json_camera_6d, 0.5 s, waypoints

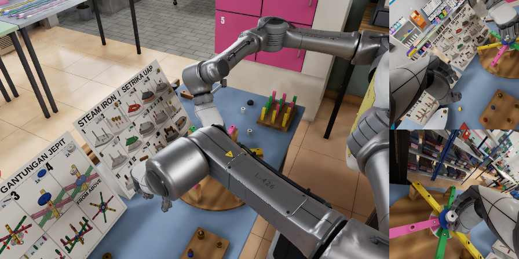R 67 54 977, 2 76 66, 35 61 -71, 26, tips 15 26 135, 26 70 136, 7 68 136, -11 43 71. L -79 155 679, 2 75 66, 61 51 -61, 32, tips 15 -27 134, 25 -75 135, 7 -75 135, -11 -44 71. Base. Camera 804, -2 -76 -66
{"right": {"position": [0.067, 0.054, 0.977], "rotation": [0.936, -0.248, 0.251, 0.352, 0.607, -0.713], "gripper": 0.026, "thumb": [0.015, 0.026, 0.135], "index": [0.026, 0.070, 0.136], "middle": [0.007, 0.068, 0.136], "ring": [-0.011, 0.043, 0.071]}, "left": {"position": [-0.079, 0.155, 0.679], "rotation": [0.794, -0.410, 0.449, 0.608, 0.513, -0.607], "gripper": 0.032, "thumb": [0.015, -0.027, 0.134], "index": [0.025, -0.075, 0.135], "middle": [0.007, -0.075, 0.135], "ring": [-0.011, -0.044, 0.071]}, "base": [0.000, 0.000, 0.000]}

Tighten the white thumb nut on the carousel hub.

{"right": {"position": [0.067, 0.055, 0.978], "rotation": [0.997, -0.063, 0.041, 0.072, 0.656, -0.751], "gripper": 0.009, "thumb": [0.016, 0.036, 0.133], "index": [0.026, 0.066, 0.135], "middle": [0.007, 0.065, 0.134], "ring": [-0.011, 0.043, 0.068]}, "left": {"position": [-0.079, 0.154, 0.679], "rotation": [0.794, -0.410, 0.449, 0.608, 0.513, -0.606], "gripper": 0.032, "thumb": [0.014, -0.026, 0.134], "index": [0.025, -0.074, 0.135], "middle": [0.007, -0.076, 0.135], "ring": [-0.011, -0.044, 0.071]}, "base": [0.000, 0.000, 0.000]}
